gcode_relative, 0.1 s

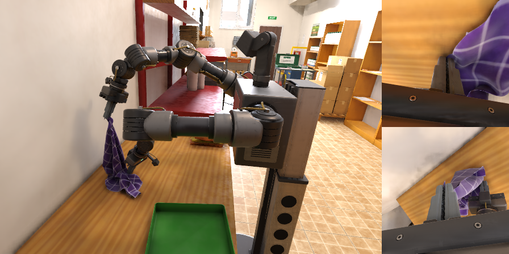R 678 46 1094, 34 18 -92, -37 -88 -31, 2. L 596 30 818, 45 -16 -88, 35 94 0, 2. Base. Camera 224 930 1414, 10 -93 -36, -99 -12 4

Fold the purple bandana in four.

T1 G91 G1 X-0.6 Y6.9 Z-2.6 A0.5 B0.0 C0.4 S0.0
T2 G91 G1 X-3.4 Y9.2 Z2.6 A0.0 B0.0 C0.0 S5.2
